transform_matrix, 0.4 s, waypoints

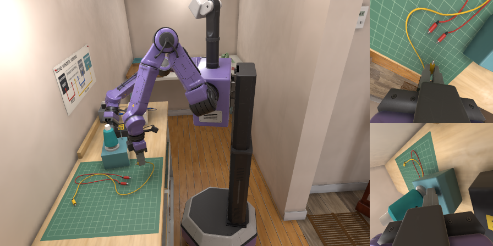R 547 228 105, -8 70 -71, 9 -70 -71, 0. L 335 371 84, 0 0 -100, 59 -81 0, 10. Base. Camera -46 1185 770, 18 -85 -50, -98 -18 -5
right matrix: 0.993 0.086 -0.084 0.547 0.120 -0.702 0.702 0.228 0.002 -0.707 -0.708 0.105; gripper: 0.000
left matrix: 0.809 0.588 -0.003 0.335 0.588 -0.809 0.002 0.371 -0.001 -0.004 -1.000 0.084; gripper: 0.010
base: 0.000 0.000 0.000

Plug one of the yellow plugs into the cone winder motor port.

right matrix: 0.993 0.086 -0.083 0.547 0.120 -0.702 0.702 0.229 0.002 -0.707 -0.707 0.098
left matrix: 0.920 0.392 -0.002 0.372 0.392 -0.920 -0.005 0.299 -0.003 0.003 -1.000 0.055; gripper: 0.000
